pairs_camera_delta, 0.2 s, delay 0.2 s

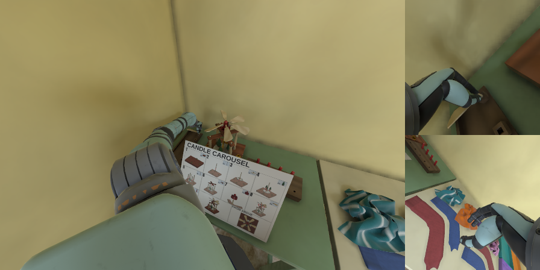R 625 388 53, 12 72 68, 41 -66 62, 32, tips 13 17 104, 20 61 105, 6 62 105. L -24 -23 970, 3 74 67, -42 62 -66, 0, tips 13 -32 104, 14 -44 106, 6 -36 56. Base. Head 61 41. Camera 678, -4 -74 -67

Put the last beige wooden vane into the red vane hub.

R: position x=+0 y=+0 z=+0 rotation rx=+0.1 ry=+0.0 rz=+0.0 thumb thumb_x=+0 thumb_y=+0 thumb_z=+0 index index_x=+0 index_y=+0 index_z=+0 middle middle_x=+0 middle_y=+0 middle_z=+0 | L: position x=-1 y=-11 z=-11 rotation rx=+0.0 ry=+0.0 rz=-0.1 thumb thumb_x=+2 thumb_y=-12 thumb_z=-4 index index_x=+2 index_y=+13 index_z=-5 middle middle_x=+0 middle_y=+0 middle_z=-3 | base forward=+0 left=+0 turn_left=+0.0
